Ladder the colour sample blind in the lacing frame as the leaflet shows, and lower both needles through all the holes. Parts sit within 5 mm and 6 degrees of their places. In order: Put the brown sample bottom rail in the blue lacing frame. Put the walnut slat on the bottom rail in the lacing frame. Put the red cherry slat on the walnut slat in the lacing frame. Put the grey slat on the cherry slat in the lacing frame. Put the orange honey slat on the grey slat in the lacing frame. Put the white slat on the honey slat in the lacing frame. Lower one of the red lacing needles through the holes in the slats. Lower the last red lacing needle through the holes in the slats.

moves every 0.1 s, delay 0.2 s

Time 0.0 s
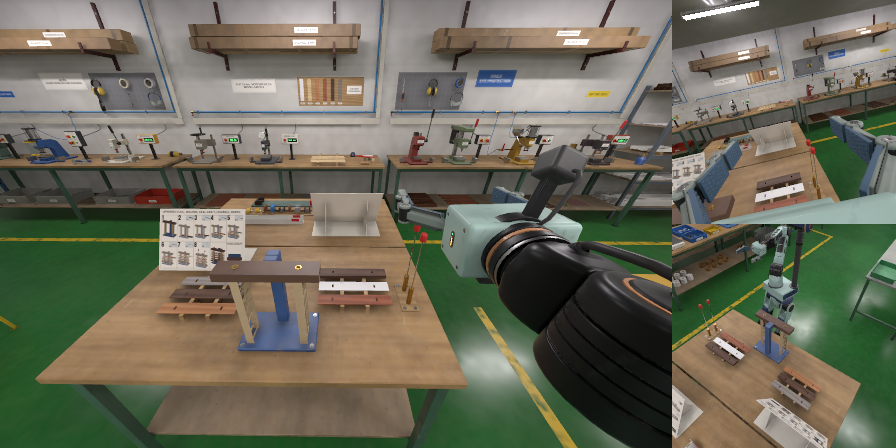C529 R547535339509507599600495492138e564538185 E511529

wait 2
B500502500
B501504501
B501507501
B501509501
B501510502
B502512502
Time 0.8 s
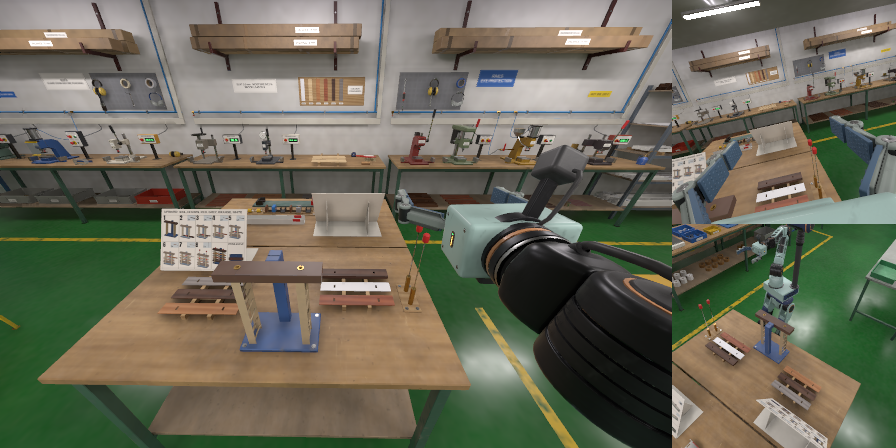C529 R547535339509507599600495492138e564538185 E511529

B502514502
B502516503
B503518503
B503519503
B503521503
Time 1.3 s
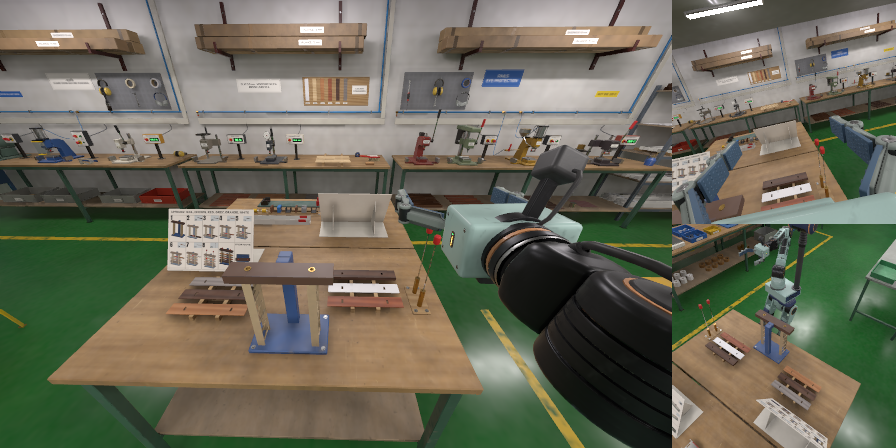C529 R547535339509507599600495492138e564538185 E511529

B503523504
B503525504
B504526504
B504527504
B504529505
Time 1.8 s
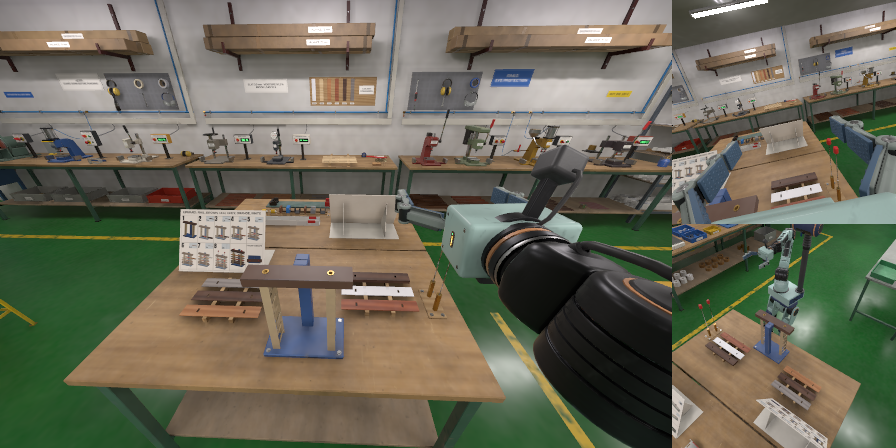C529 R547535339509507599600495492138e565538185 E511529

B504531505
B505533505
B505533505
B505534506
B505535506
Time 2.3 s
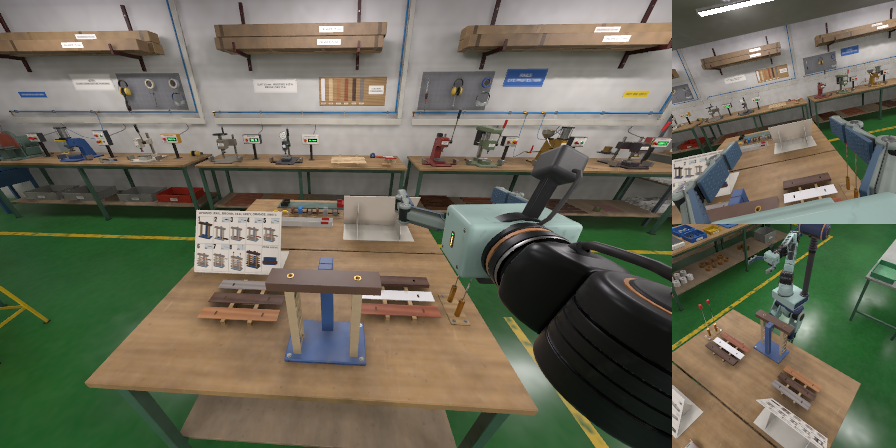C529 R547535339509507599600495492138e566538184 E511529

B505536506
B505537506
B505538506
B505539506
B505539506
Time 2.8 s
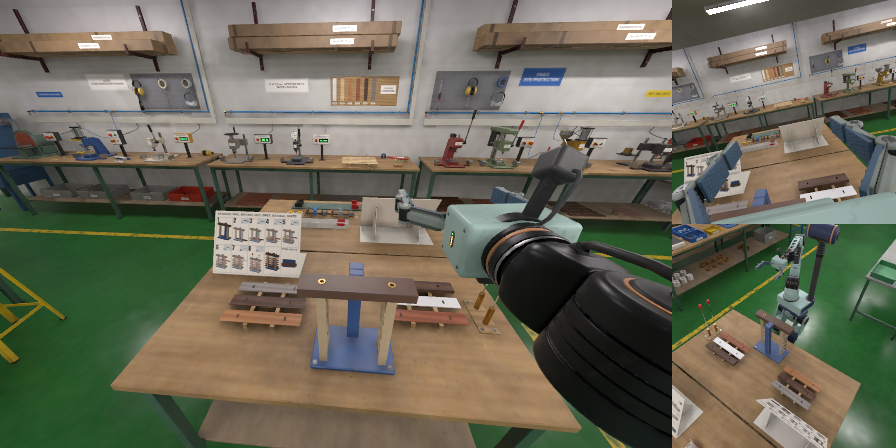C529 R547535339509507599600495492138e566538184 E511529

B506539506
B506540506
B505539507
B505539507
B506540507
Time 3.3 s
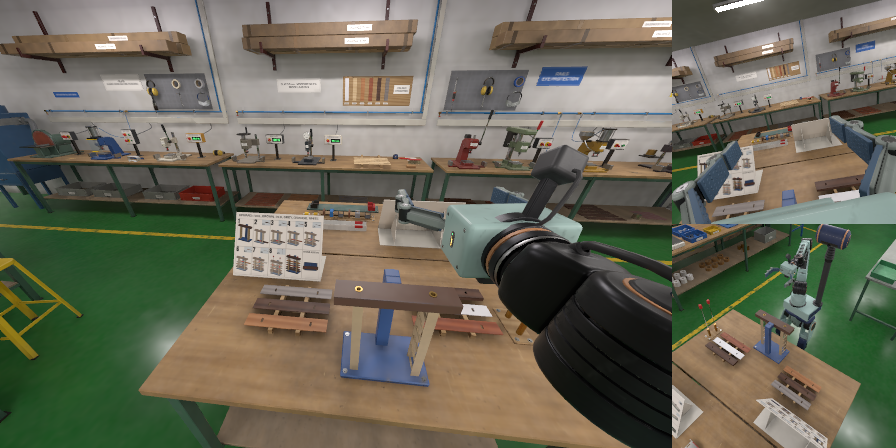C529 R547535339509507599599495492138e566538184 E511529

B506540506
B506540506
B505540506
B505539506
B505538506
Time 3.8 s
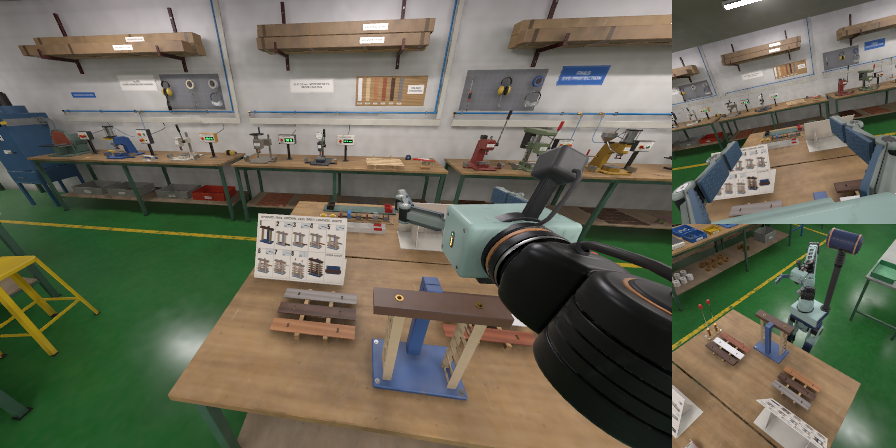C529 R547535339509507599599495492138e566538184 E511529

B506538506
B505538506
B505537506
B505535506
B505534506
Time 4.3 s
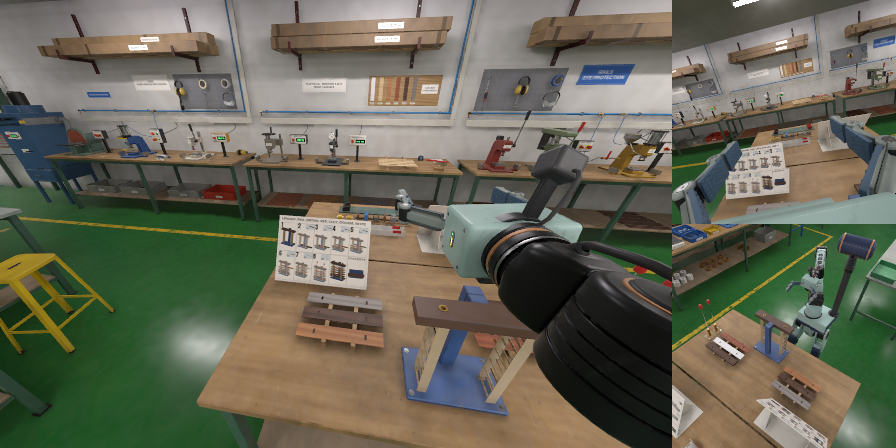C529 R547535339509507599599495492138e564538185 E511529

B505533505
B505533505
B504531505
B504530505
B504529505
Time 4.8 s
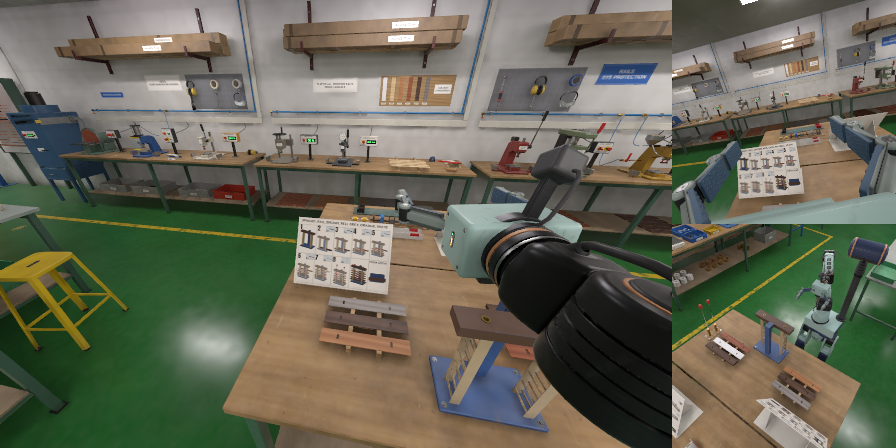C529 R547535339509507599599495492138e566538184 E511529

B504527504
B503525504
B503523504
B503522504
B503521503
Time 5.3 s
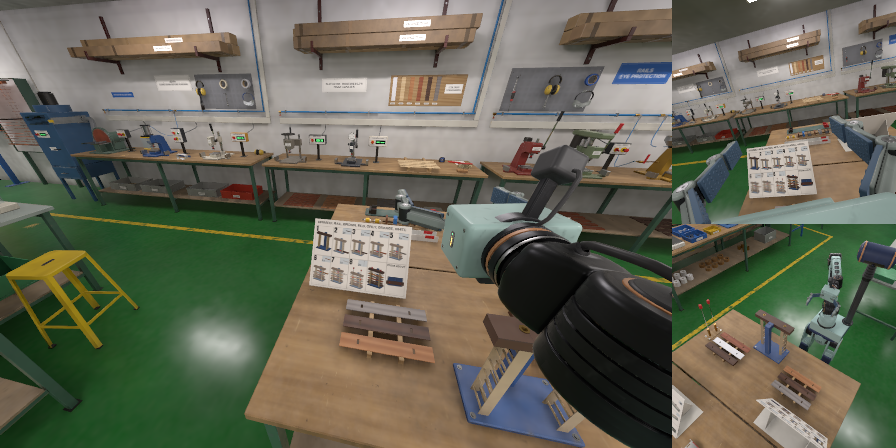C529 R547535339509507599599495491138e565538185 E511529

B503519503
B503517503
B502515502
B502513502
B501511502
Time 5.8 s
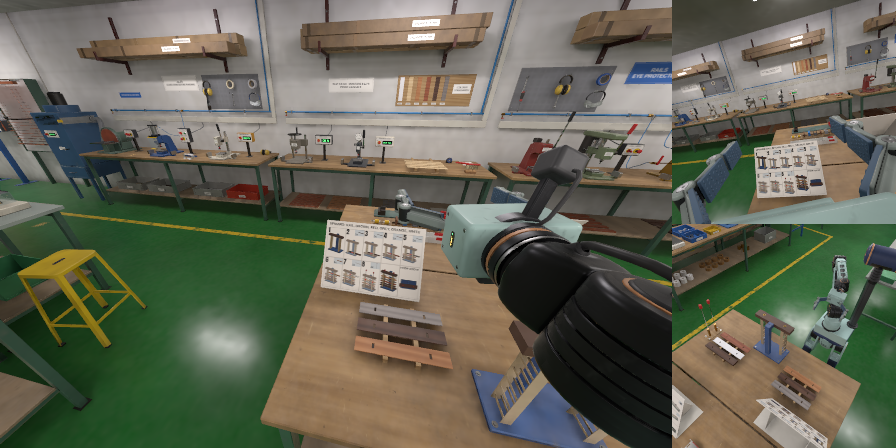C529 R547535339509507599599495492138e565538185 E511529

B501509502
B501507501
B501505501
B501503500
hold
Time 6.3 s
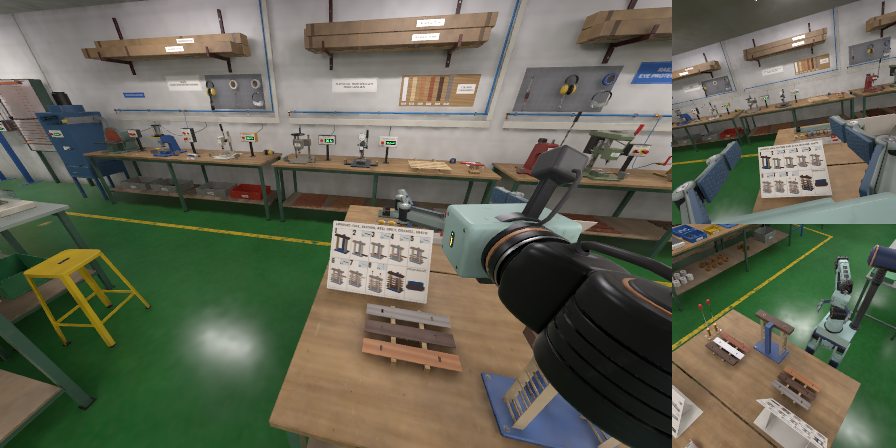C529 R547535339509507599599495491138e564538185 E511529

hold
hold
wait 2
E490503
E464511
E432522
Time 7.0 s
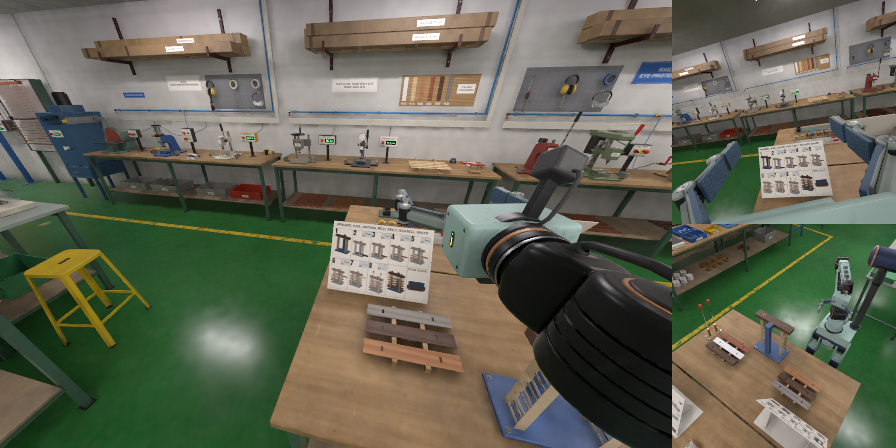C529 R547535339509507599600495492138e564538185 E511529

E407530
E400533
E415528
E445518
hold
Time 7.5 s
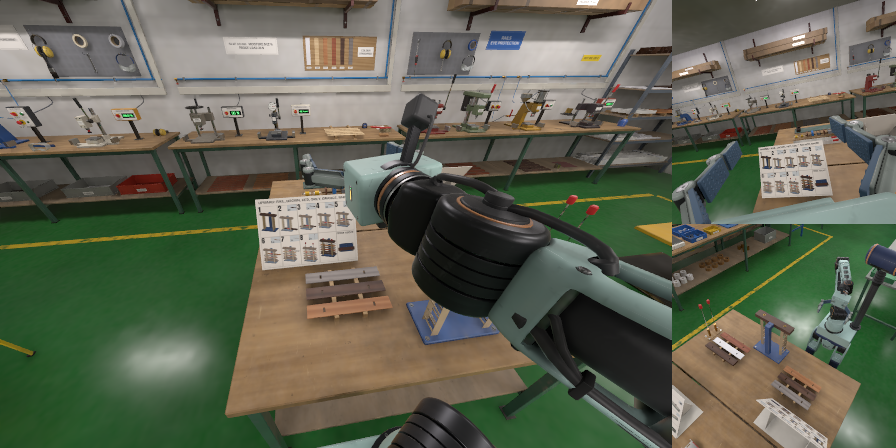C537 R501533350469507595595495531138e576536214 E488536

hold
hold
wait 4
R500500501
R500501503499501500500
R500503505498501501500
